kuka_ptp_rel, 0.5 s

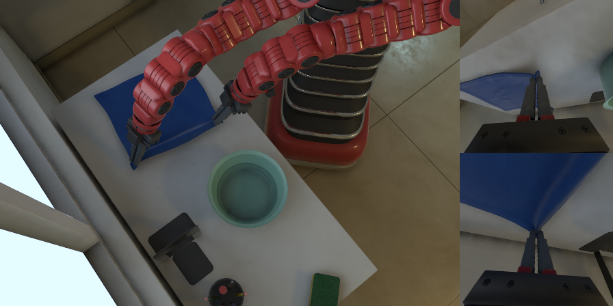R joints 8 11 26 13 44 -22 -4, 573 -590 41, 41 -28 -87, 56 83 0, 4. L joints -12 15 -30 6 -38 -19 0, 428 -389 40, 22 -44 -87, 90 45 0, 3. Torso joints 805. Camera 882 -289 1169, -30 -4 -95, -14 99 0

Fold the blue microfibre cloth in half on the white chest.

R: PTP_REL {A1 7.26, A2 -2.33, A3 3.08, A4 7.20, A5 5.22, A6 -2.68, A7 14.53}
R: GRIP(6.4)
L: PTP_REL {A1 -7.39, A2 -5.12, A3 -4.19, A4 8.77, A5 -6.75, A6 -3.43, A7 -21.04}
L: GRIP(0.0)
